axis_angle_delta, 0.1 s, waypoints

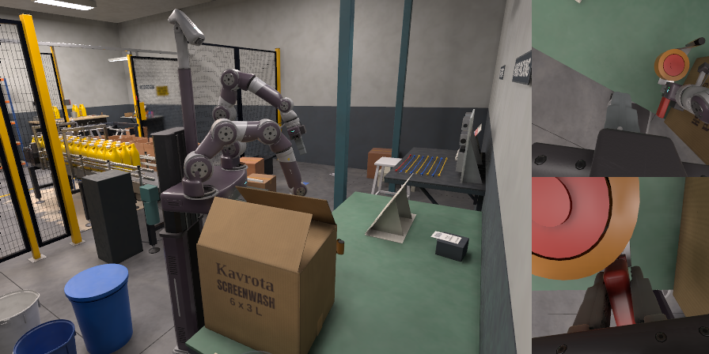R 403 -9 163, -1 0 -100, -16 -99 1, 26. L 398 190 501, 34 0 -94, -1 -100 0, 0. Base. Camera 590 -1216 806, -25 93 -29, 97 25 -3

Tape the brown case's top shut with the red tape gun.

right position: 0.3 1.1 5.7; rotation: 0.76 -0.54 0.36 0.2; gripper: 0.0
left position: 0.0 -0.1 0.0; rotation: 0.11 -0.99 0.05 0.1
base: 0.0 0.0 0.0
